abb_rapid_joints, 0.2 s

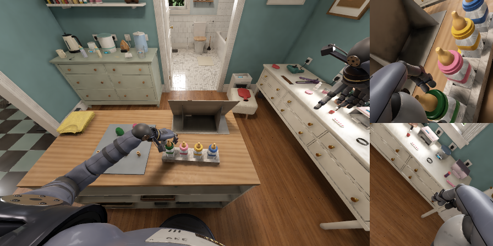R joints 103 56 -92 83 59 -100 85, 604 -452 405, 0 0 -100, 43 -90 0, 96, tips 15 -12 123, 21 106 124, 4 106 125, -13 107 122, -28 104 102. L joints 15 41 -30 117 41 -67 7, 468 173 121, -1 -2 -100, -82 57 0, 55, tips 15 -12 124, 23 -82 125, 6 -82 125, -10 -40 65, -22 -40 58. Torso joints 845. Base. Camera 128 16 706, 66 14 -74, 20 -98 0
T_ROB_R: MoveAbsJ [103.4,55.7,-91.6,82.7,58.6,-99.8,85.3], vmax, fine, tool0;
T_ROB_R: g_MoveTo 96.0;
T_ROB_R: Set_thumb [15.0,-12.0,123.1];
T_ROB_R: Set_index [21.1,105.7,124.2];
T_ROB_R: Set_middle [4.0,106.2,125.3];
T_ROB_R: Set_ring [-12.5,106.7,121.6];
T_ROB_R: Set_little [-28.2,104.4,102.2];
T_ROB_L: MoveAbsJ [14.5,41.0,-29.5,116.9,41.1,-67.2,6.5], vmax, fine, tool0;
T_ROB_L: g_MoveTo 55.3;
T_ROB_L: Set_thumb [15.3,-11.5,124.4];
T_ROB_L: Set_index [23.3,-81.9,125.3];
T_ROB_L: Set_middle [6.5,-81.7,125.4];
T_ROB_L: Set_ring [-9.7,-40.1,64.8];
T_ROB_L: Set_little [-21.8,-39.6,57.7];
Set_torso [845.4];
Set_base [0.0,0.0,0.0];

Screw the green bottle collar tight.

T_ROB_R: Set_thumb [14.9,-11.9,123.1];
T_ROB_L: MoveAbsJ [10.4,32.2,-28.3,121.7,16.5,-79.1,31.0], vmax, fine, tool0;
T_ROB_L: g_MoveTo 55.6;
T_ROB_L: Set_thumb [15.6,-11.3,124.3];
T_ROB_L: Set_index [23.3,-82.1,125.3];
T_ROB_L: Set_middle [6.4,-82.5,125.4];
T_ROB_L: Set_ring [-9.7,-40.1,65.8];
T_ROB_L: Set_little [-20.7,-39.1,58.6];
Set_base [0.0,0.2,0.0];
